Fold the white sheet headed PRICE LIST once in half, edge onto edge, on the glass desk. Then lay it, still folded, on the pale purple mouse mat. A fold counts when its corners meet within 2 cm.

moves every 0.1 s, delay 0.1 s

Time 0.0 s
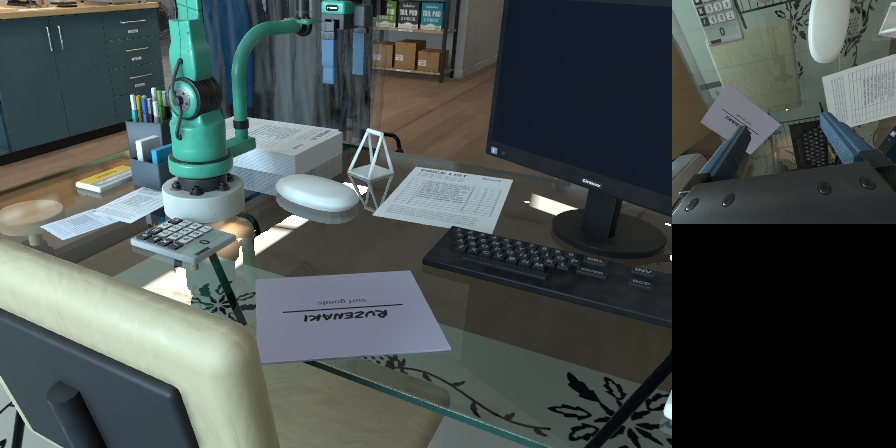C524 R502539463500600500549500587076

hold
R505505505
R512512512500499500500
R519520519
R525527525500498500500
R530531530
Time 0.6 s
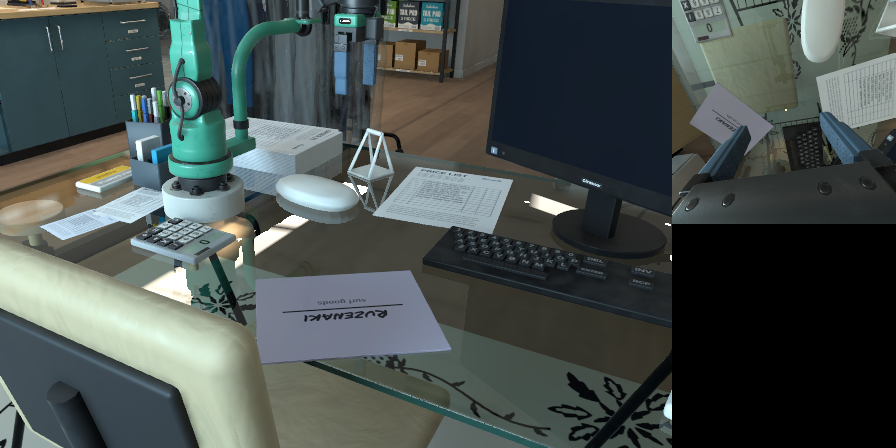C524 R508545469500600500548500588076

R531531531500498500500
R531532531
R531533531500498500500
R531532531
R532532532501498499500
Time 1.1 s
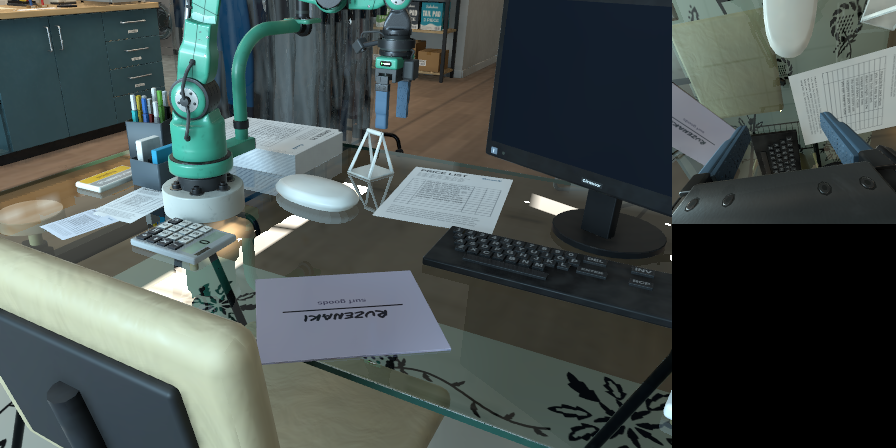C524 R523561485500600500545501589076

R532532531501498499500
R531532530500498500500
R532532532500498500500
R532531532500498500500
R532529532500497499500
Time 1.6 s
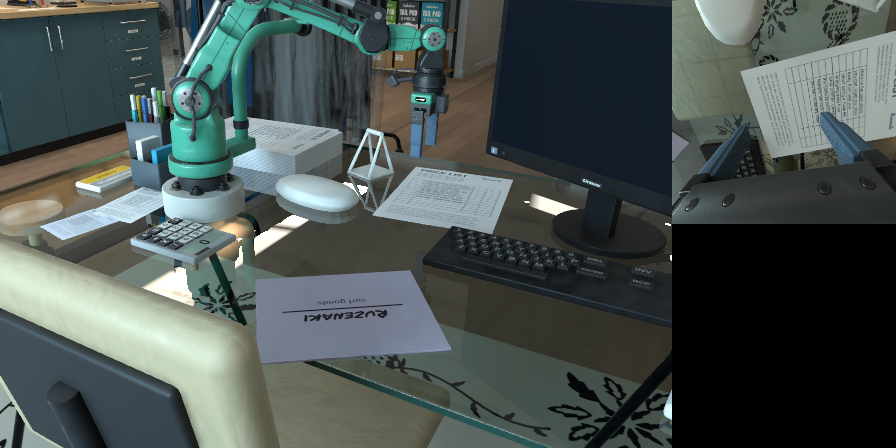C524 R541579503500600500542500591076

R531527531500497499500
R527522527501498499500
R521517520501498500500
R513510512
R506505506
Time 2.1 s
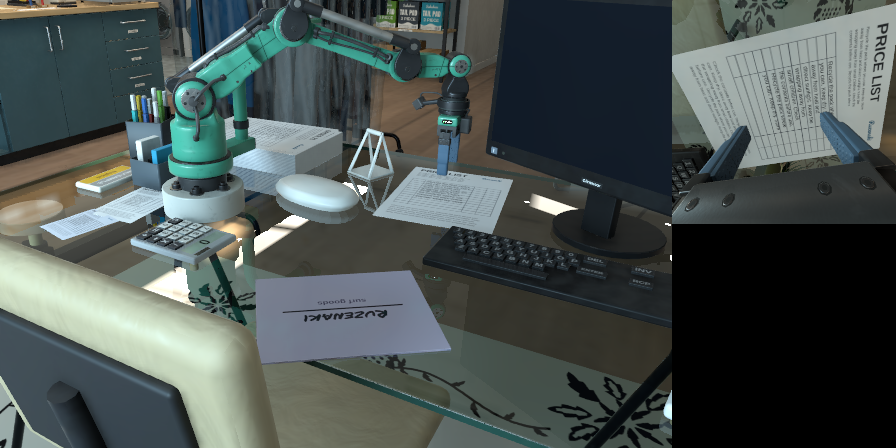C524 R553590515500600500538500593076

hold
hold
hold
hold
hold
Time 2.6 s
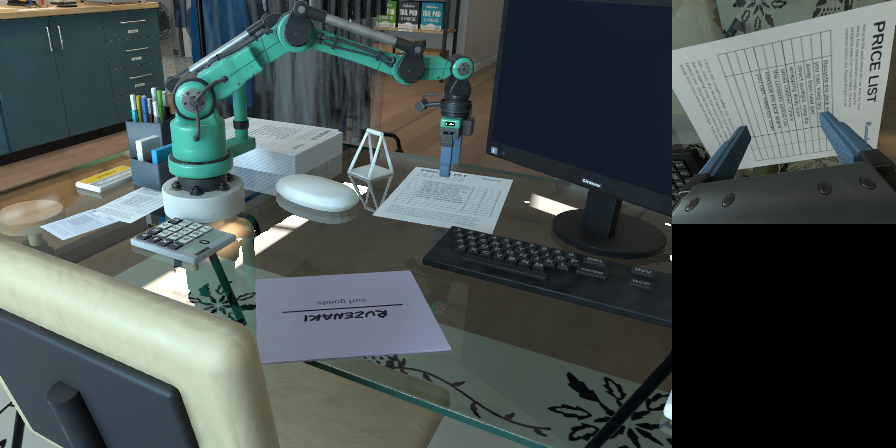C524 R554590515500600500538500593076

hold
R500509500
R501519500
R501525499
R501525499
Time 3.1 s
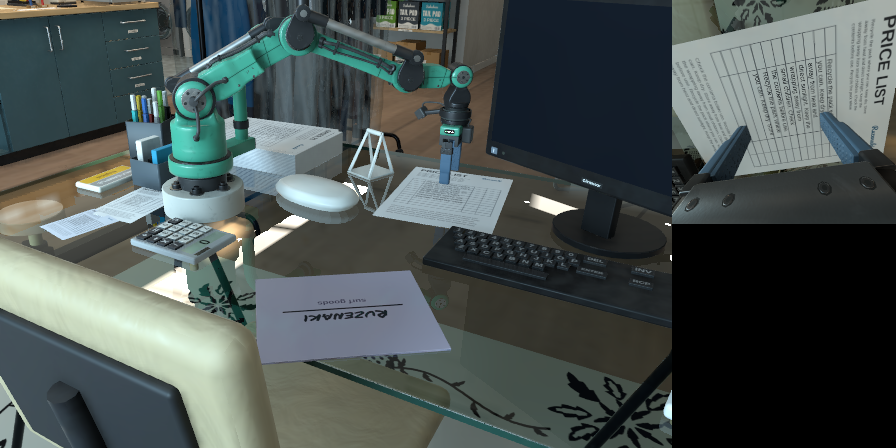C524 R554595515500600500538500593076

R500521499
R500515500
R500508500
hold
hold
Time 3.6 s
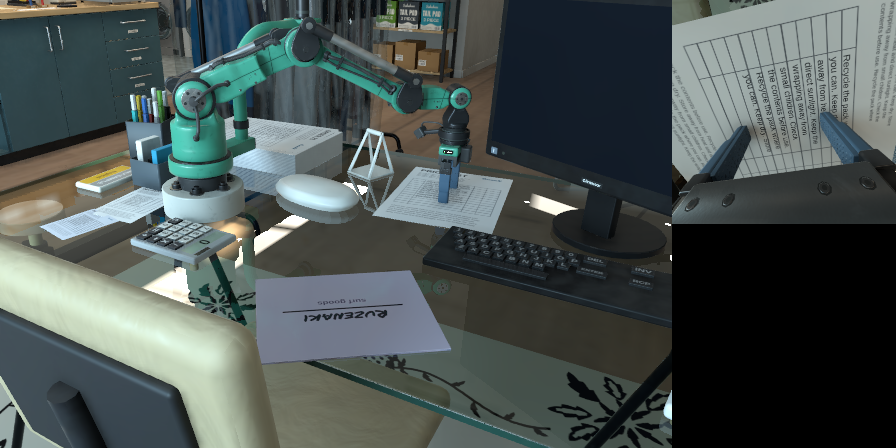C524 R554603515500600500538500593076

R500500500
hold
R500502500
R500504500
R500504500
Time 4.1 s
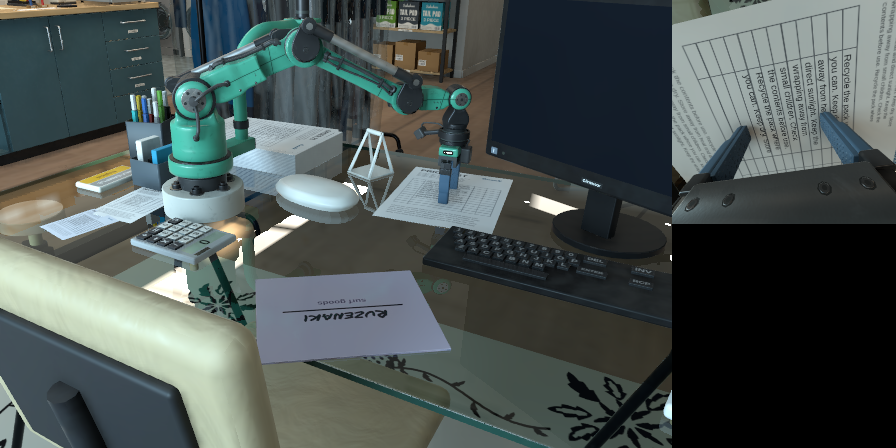C524 R554604515500600500538500593076

R500504500
hold
R500503500
hold
hold
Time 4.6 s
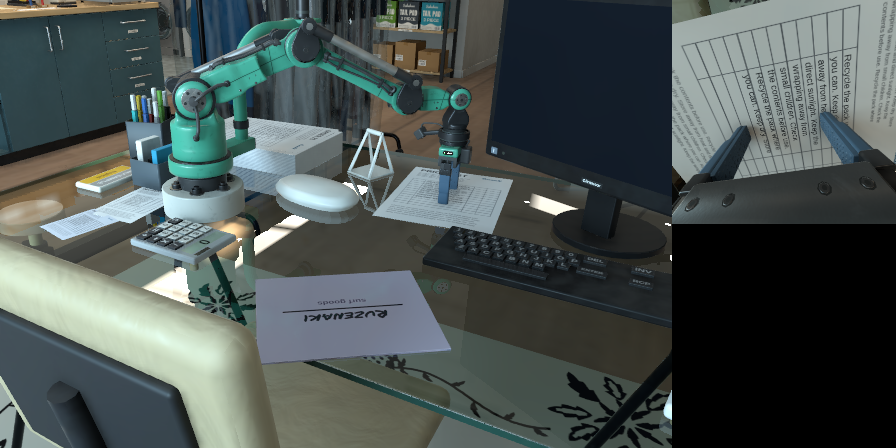C524 R554604515500600500538500593076

hold
hold
R500503500500500500497
hold
hold
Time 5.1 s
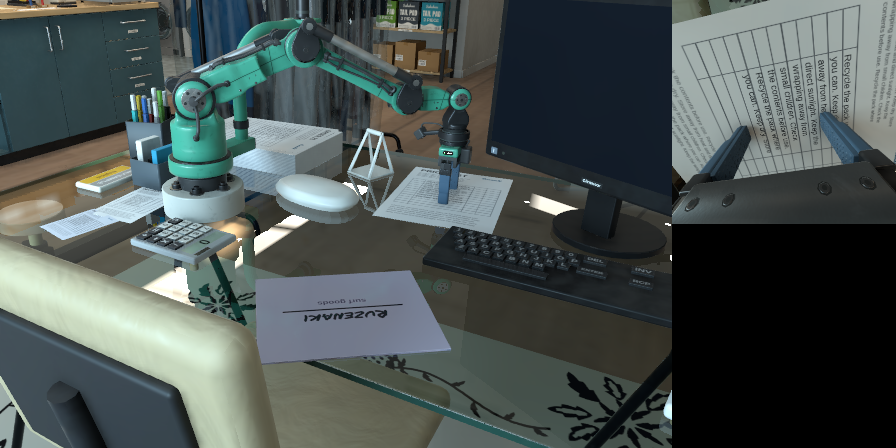C524 R554604515500600500538500593076

R500502500500500500496
hold
R500503500500500500497
hold
R500503500500500500497
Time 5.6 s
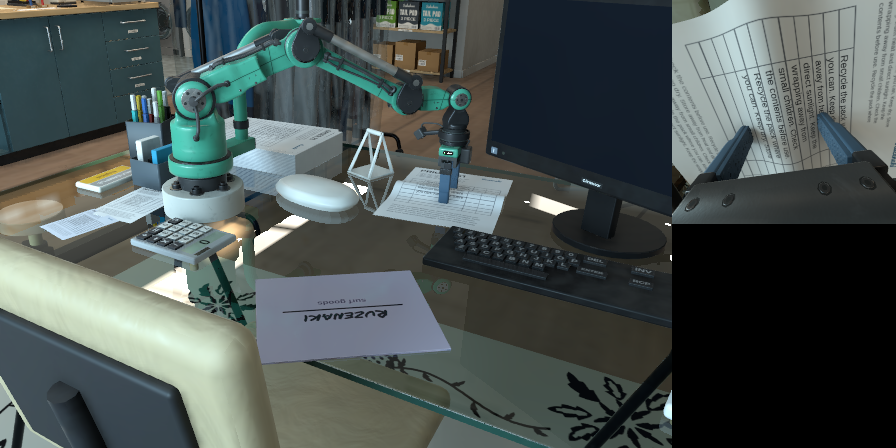C524 R554604515500600500538500593069

hold
R500502500500500500497
hold
R500503500500500500497
hold
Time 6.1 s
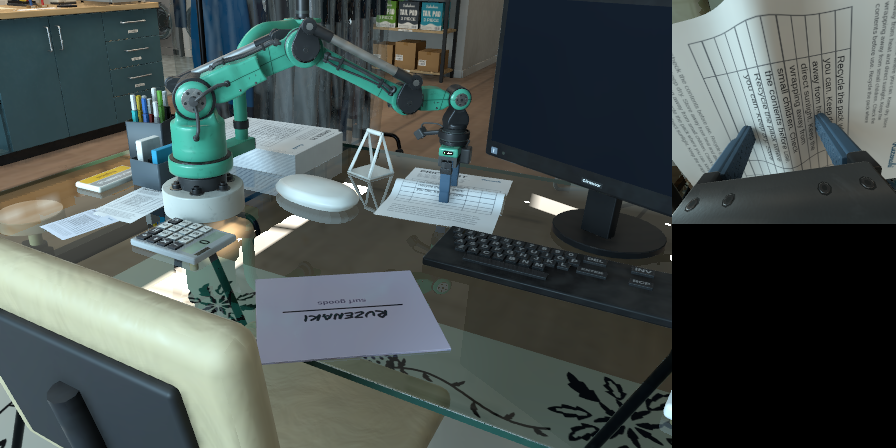C524 R554604515500600500538500593061

R500503500500500500497
R500502500
hold
hold
hold
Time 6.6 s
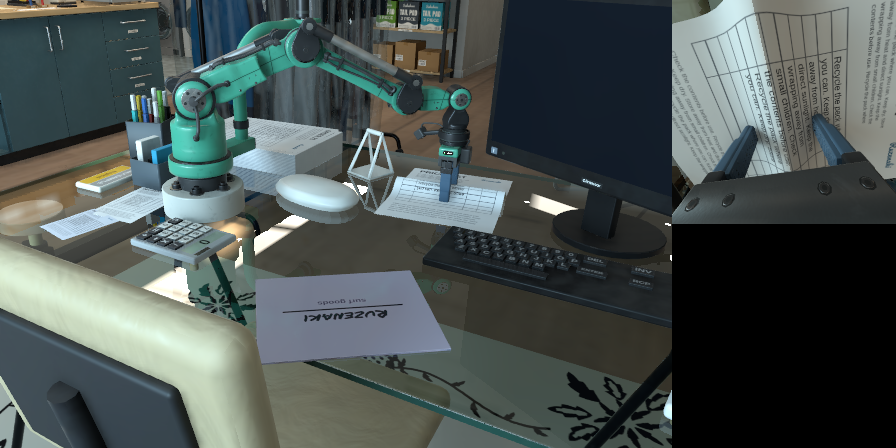C524 R554604515500600500538500593058

R500503500500500500490
R500503500500500500490
R500503500500500500492
hold
hold
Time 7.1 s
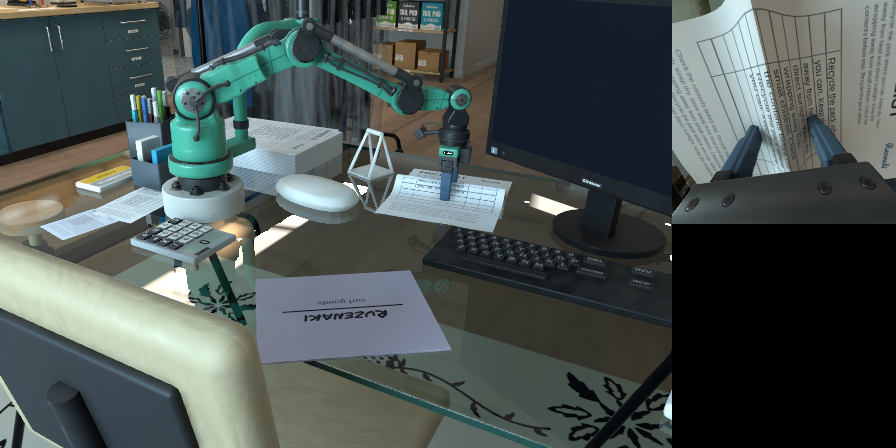C524 R554604515500600500538500593048

hold
hold
hold
R500500500500500500497
R500496500
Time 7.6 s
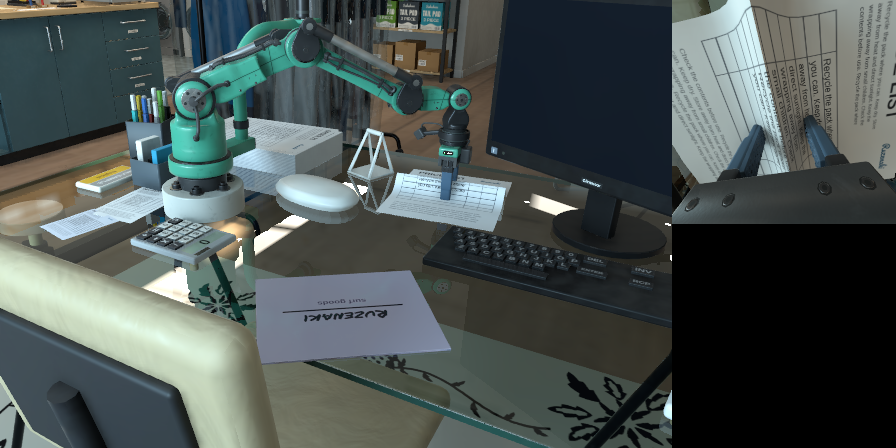C524 R554604515500600500538500593038

R500491500500500500490
R500488500500500500490
R500488500500500500490
R500489500
R500490500500500500490
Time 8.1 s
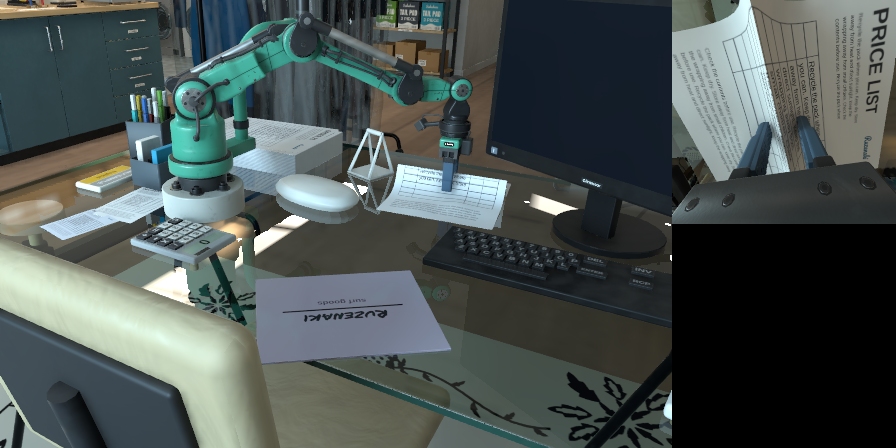C524 R554599515500600500538500593028

R500492500
R500494500500500500491
R500497500500500500491
R496497495500501499495
R490494487501503499500
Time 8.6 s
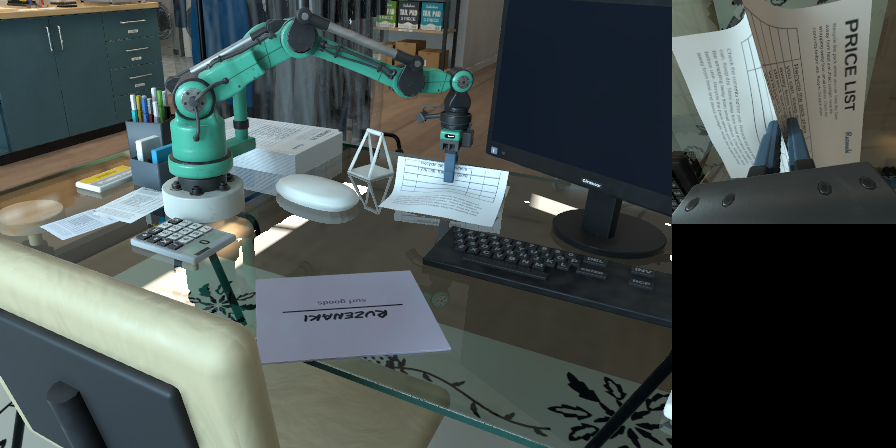C524 R554596515500600500538500593008

R485485481504505498500
R483474481508505496500
R484466484512505494500
R488463490514504493500
R492464495516503492500
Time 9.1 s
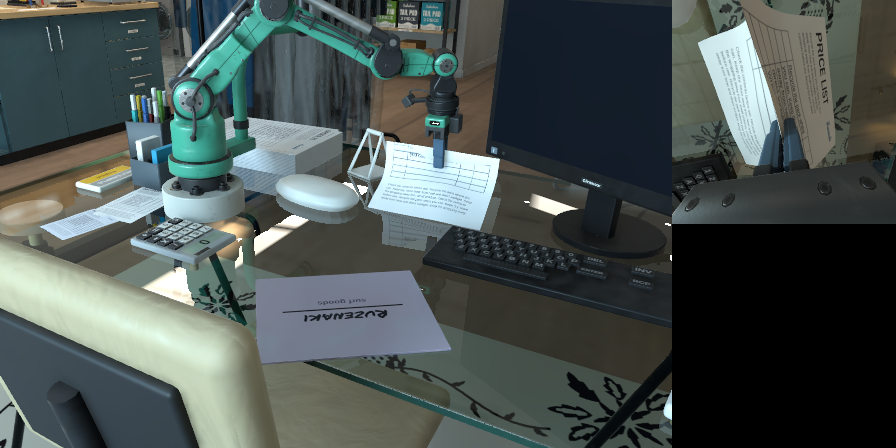C524 R546584506508599513545485588002

R493466497516502491500
R494474497516502491500
R495486496516501492500
R496497496517501491500
R497507496516501491500
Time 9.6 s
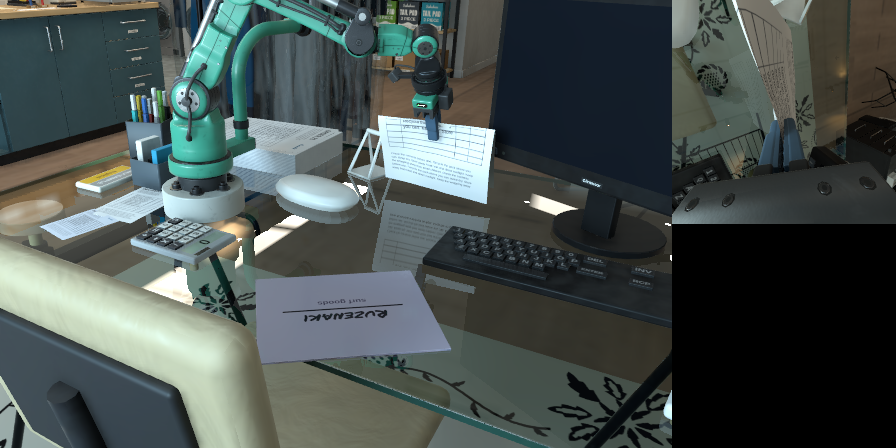C524 R543571504522589540543454578002

R497514494516501491500
R496519492516500491500
R494525489515500492500
R491533485513500493500
R491539484511500494500
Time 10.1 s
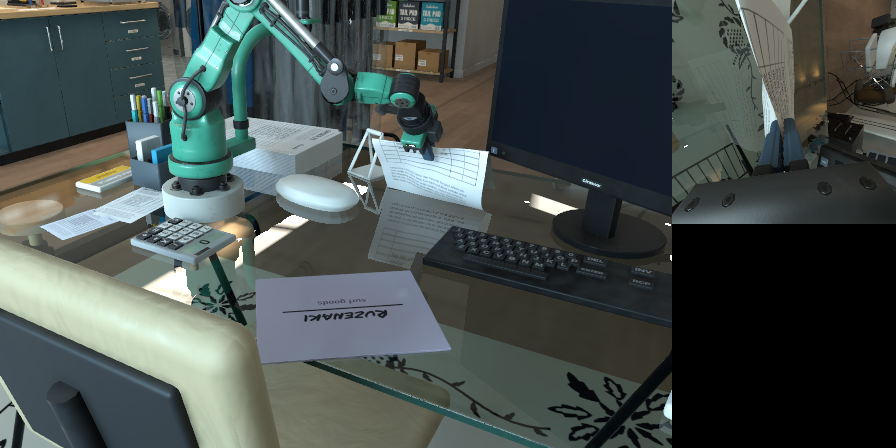C524 R541580500536570562535428561002

R492542487507500495500
R495538492504500498500
R498530496
R499519498
R500508500
